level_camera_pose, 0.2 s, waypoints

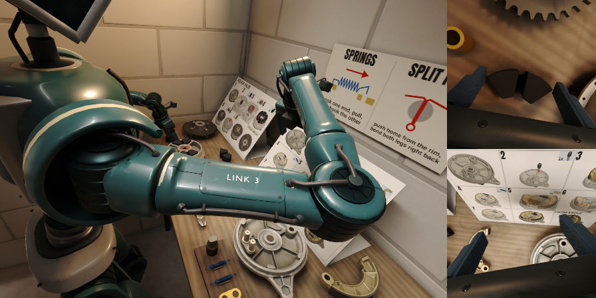R 237 299 548, 33 91 26, 62 0 -78, 102. L -216 558 959, 28 93 23, 63 0 -78, 94. Base. Camera 1454, 4 54 84, 100 -7 0
R559575387533591526562500422102 L446639490528593523563500422094 B500500500

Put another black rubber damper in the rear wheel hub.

R559575387532591527563500422102 L446638490528593523563500422078 B500500499
